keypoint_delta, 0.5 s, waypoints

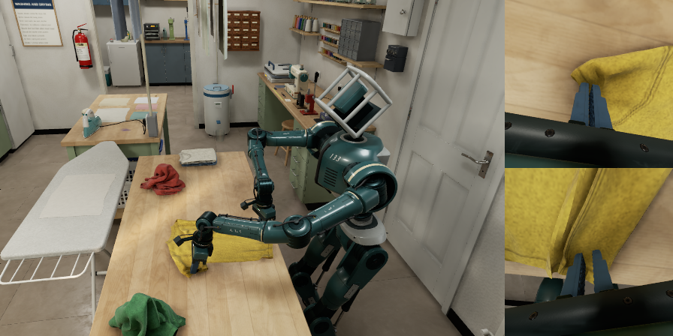R 66 892 1179, 0 100 1, -50 -1 87, 12. L -190 894 937, -26 96 -4, -18 -1 98, 3. Base. Camera 1790, 1 46 89, 100 -2 0

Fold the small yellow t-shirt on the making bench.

R497501511500501501499501500 L500504499501500505502500496 B500500500
